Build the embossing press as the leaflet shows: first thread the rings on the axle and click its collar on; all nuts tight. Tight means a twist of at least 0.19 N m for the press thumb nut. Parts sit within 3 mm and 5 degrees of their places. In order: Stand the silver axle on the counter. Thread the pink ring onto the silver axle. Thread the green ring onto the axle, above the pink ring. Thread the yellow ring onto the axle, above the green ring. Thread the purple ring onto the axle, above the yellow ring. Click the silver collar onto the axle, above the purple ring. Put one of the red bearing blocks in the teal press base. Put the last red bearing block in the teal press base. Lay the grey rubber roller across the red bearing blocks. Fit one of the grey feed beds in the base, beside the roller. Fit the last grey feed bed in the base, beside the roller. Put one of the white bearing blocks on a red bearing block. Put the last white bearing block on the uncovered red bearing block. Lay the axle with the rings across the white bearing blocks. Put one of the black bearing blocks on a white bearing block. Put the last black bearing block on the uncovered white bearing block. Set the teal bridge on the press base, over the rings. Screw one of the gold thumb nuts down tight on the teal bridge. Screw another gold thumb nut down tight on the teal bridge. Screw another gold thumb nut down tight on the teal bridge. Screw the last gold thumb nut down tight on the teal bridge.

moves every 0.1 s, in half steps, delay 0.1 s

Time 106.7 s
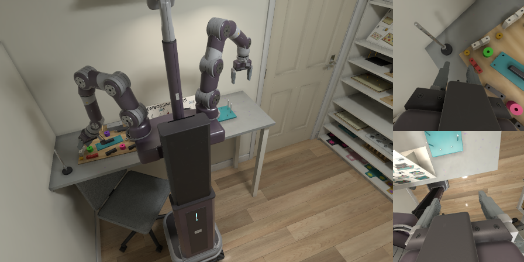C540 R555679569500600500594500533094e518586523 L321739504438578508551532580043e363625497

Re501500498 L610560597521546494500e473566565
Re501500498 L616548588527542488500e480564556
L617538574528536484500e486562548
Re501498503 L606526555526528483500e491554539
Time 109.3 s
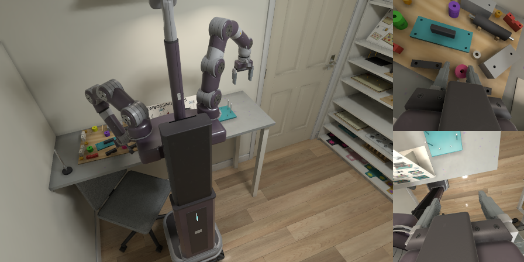C540 R556679568500600500594500533094e518586523 L361762529464574557582496557043e356657513

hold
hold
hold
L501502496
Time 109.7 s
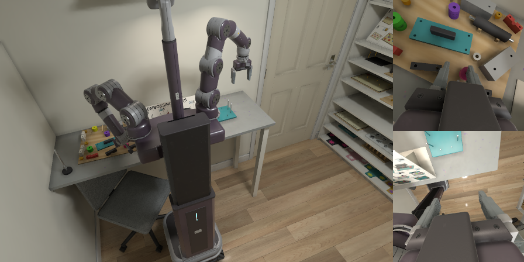C540 R555679569500600500594500533094e518586523 L359762531463573557582497557043e356657514

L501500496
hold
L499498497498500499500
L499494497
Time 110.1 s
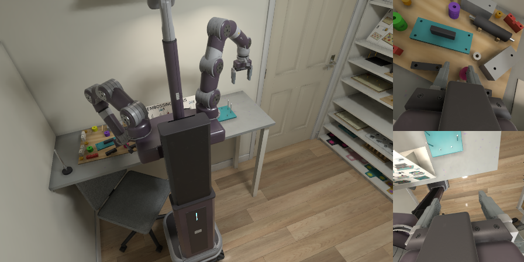C540 R555678569500600500594500533094e518586523 L359762530463574556582498557043e356657514

L501490498
L501488498
L503488499500500500504
L506490502
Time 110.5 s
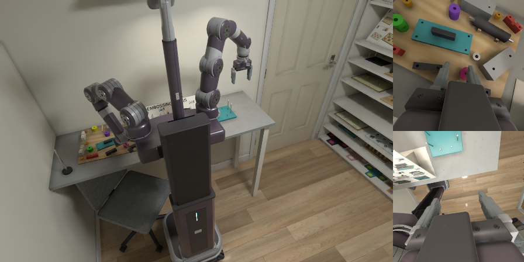C540 R555678569500600500594500533094e518586523 L359760530463574556582498557047e357654514

L510494503497500501500
L515498505496500501500
L519498506496500499500
L518496508496500499500
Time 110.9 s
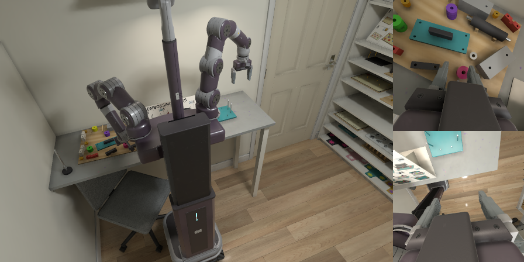C540 R555678569500600500594500533094e518586523 L362759532464576554582499557047e361653519

L517496507496500501503
L511498504
L508498502498500499500
hold
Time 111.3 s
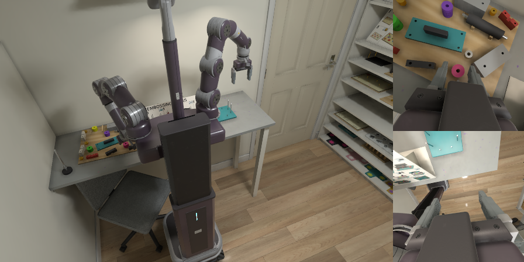C540 R555679569500600500594500533094e518586523 L365758533464577552582500557050e365652524

hold
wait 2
L501500498
L501502498
L501506498
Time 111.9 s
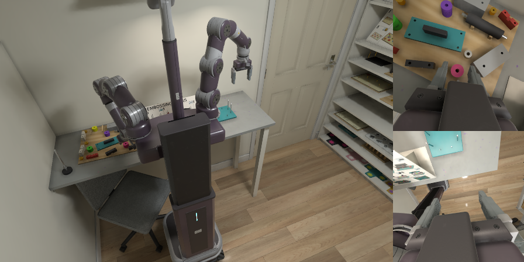C540 R555678569500600500594500533094e518586523 L365758533464577552582500557050e366652524

L501508498
L501510498
L499510497
L499508497
